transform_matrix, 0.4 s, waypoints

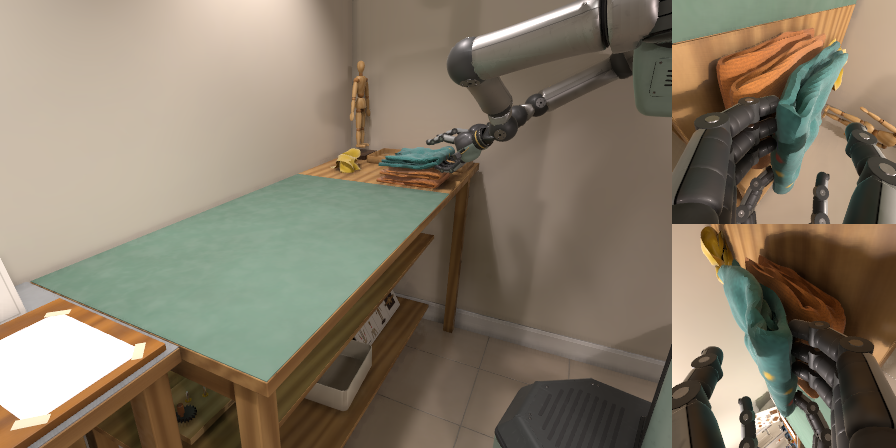R 652 -228 910, 72 45 -53, -55 -12 -83, 65, tips 0 -70 145, 23 13 146, 0 13 147, -23 13 147. L 626 -109 910, 84 -11 -53, 54 12 83, 65, tips 0 70 145, 23 -13 146, 0 -13 147, -23 -13 146. Base. Camera 8 1109 1207, 62 -70 -36, -75 -66 -1
right matrix: 0.433 -0.546 0.717 0.652 -0.887 -0.116 0.447 -0.228 -0.161 -0.830 -0.535 0.910; gripper: 0.065; thumb: 0.000 -0.070 0.145; index: 0.023 0.013 0.146; middle: 0.000 0.013 0.147; ring: -0.023 0.013 0.147
left matrix: 0.031 0.542 0.840 0.626 0.987 0.117 -0.112 -0.109 -0.159 0.832 -0.531 0.910; gripper: 0.065; thumb: 0.000 0.070 0.145; index: 0.023 -0.013 0.146; middle: 0.000 -0.013 0.147; ring: -0.023 -0.013 0.146
base: 0.000 0.000 0.000

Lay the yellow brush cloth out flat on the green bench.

right matrix: 0.452 -0.628 0.634 0.590 -0.864 -0.131 0.486 -0.242 -0.222 -0.767 -0.602 0.913; thumb: 0.000 -0.069 0.145
left matrix: 0.061 0.631 0.773 0.563 0.973 0.134 -0.186 -0.121 -0.221 0.764 -0.606 0.912; index: 0.023 -0.012 0.146
